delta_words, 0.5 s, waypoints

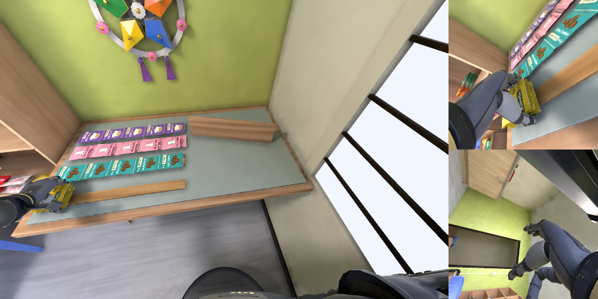R -194 628 -163, -100 1 -5, 4 -33 -94, 96, tips 15 -12 123, 21 106 124, 4 106 125, -13 107 122, -28 104 102. L -601 566 275, -24 96 14, 19 19 -96, 80, tips 15 2 124, 21 -93 125, 4 -93 125, -12 -94 122, -27 -88 110. Base. Head -7 48. Camera 603, 0 74 67, 100 0 0

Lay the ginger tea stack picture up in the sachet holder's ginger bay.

R right 0t500500500i500500500m500500500r500500500l500500500 L right 1 up 40 tipaway 0 close 15t500480501i500508501m500504500r500503500l499497499 B500500500
